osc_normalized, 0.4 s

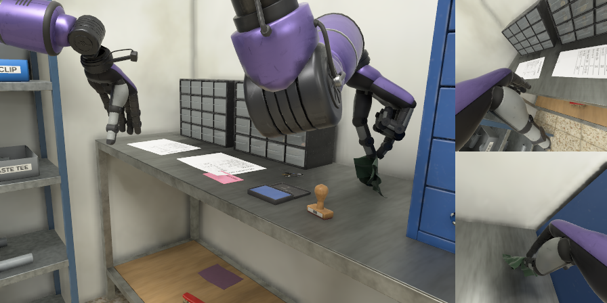R 638 -807 1003, -1 1 -100, 12 -99 -1, 0, tips 27 71 215, 29 96 217, 12 78 110, -18 75 98, -39 73 89. L 764 -25 1008, 0 0 -100, -100 0 0, 168, tips 26 19 216, 37 -182 218, 7 -183 219, -22 -184 213, -49 -181 180. Camera -349 -502 1207, 97 11 -22, 11 -99 1

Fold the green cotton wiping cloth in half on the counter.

[0.011, -0.116, -0.052, 0.000, 0.000, 0.000, 0.99, 0.000, 0.000, 0.000, 0.000, 0.000, 0.000, 0.000, 0.000, 0.000, 0.000, 0.000, 0.000, 0.000, 0.000, 0.000, 0.000, 0.000, 0.000, 0.000, 0.000, 0.000, -1.00, 0.000, 0.000, 0.000, 0.000, 0.000, 0.000, 0.000, 0.000, 0.000, 0.000, 0.000, 0.000, 0.000, 0.000, 0.000]
